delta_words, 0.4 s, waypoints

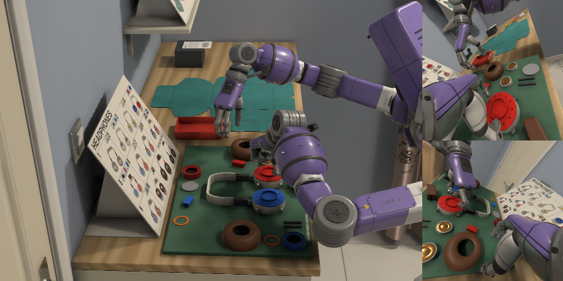R 34 895 1694, 1 100 0, -53 0 -85, 64, tips 15 9 124, 23 85 125, 6 89 125, -10 41 66. L 128 935 1515, -2 100 0, 52 1 -85, 35, tips 15 -12 110, 16 -79 109, 7 -45 65, -10 -42 58. Base. Camera 988, -1 48 87, 100 3 0

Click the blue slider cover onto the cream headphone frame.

R right 2 down 1 near 10 cw 10 close 11t500505500i500496500m500493500r500500500 L left 22 up 15 near 13 ccw 5 tipright 1 close 3t500498499i500500500m500501509r500502507
